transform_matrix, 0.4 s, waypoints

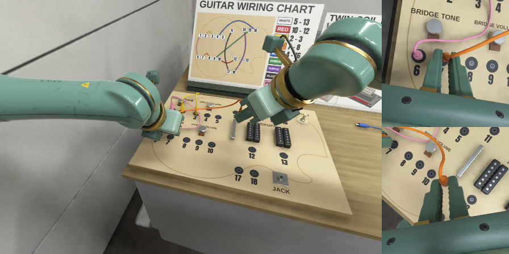R 510 -118 142, 48 32 -82, 57 -82 0, 10. L 553 59 61, 55 -18 -82, -31 -95 0, 10. Base. Head 0 43. Camera 188 0 408, 73 0 -68, 0 -100 0
right matrix: 0.671 0.569 0.476 0.510 0.467 -0.822 0.325 -0.118 0.576 0.005 -0.817 0.142; gripper: 0.010
left matrix: 0.778 -0.310 0.547 0.553 -0.253 -0.951 -0.178 0.059 0.576 0.000 -0.818 0.061; gripper: 0.010
base: 0.000 0.000 0.000
head: 0.000 0.752

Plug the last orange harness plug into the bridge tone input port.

right matrix: 0.670 0.569 0.477 0.510 0.467 -0.822 0.325 -0.118 0.577 0.005 -0.816 0.142; gripper: 0.000
left matrix: 0.778 -0.309 0.547 0.552 -0.253 -0.951 -0.178 0.060 0.576 0.000 -0.818 0.058; gripper: 0.000
head: -0.001 0.751
